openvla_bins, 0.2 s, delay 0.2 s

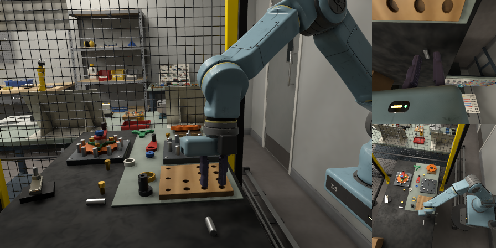R 67 110 540, -1 99 12, 96 -2 27, 26. Base. Camera 318, -3 -96 -27

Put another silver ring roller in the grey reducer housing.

125 142 116 115 138 121 90 128 128 128
